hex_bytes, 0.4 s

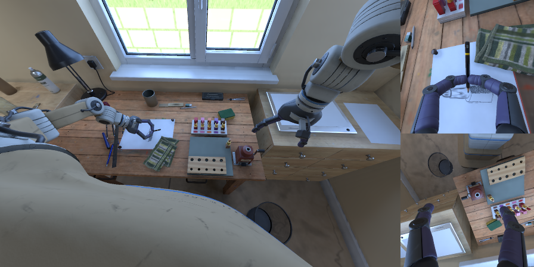R 256 378 229, 0 100 0, -93 0 37, 126, tips 0 -74 146, 0 74 147. L -265 634 419, 64 76 15, -3 22 -98, 0, tips 0 9 130, 0 -7 131. Base. Camera 676, 0 84 54, 100 0 0

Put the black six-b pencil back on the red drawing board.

8008008008008008000008008008008008008007C48698335C769C9F3FFF800800800800800800800800800
